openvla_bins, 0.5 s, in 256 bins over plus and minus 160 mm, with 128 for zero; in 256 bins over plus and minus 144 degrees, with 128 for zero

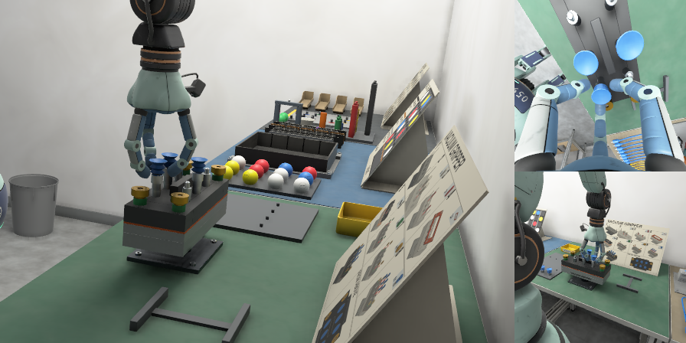R -156 -8 974, -8 96 26, 44 27 -86, 34, tips 0 -25 146, 21 13 146, -22 13 146. Base. Camera 401, 10 -96 -24

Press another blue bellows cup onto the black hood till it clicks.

131 100 127 128 128 128 63 128 128 129 128 128 128 128 128 128 128 128 128
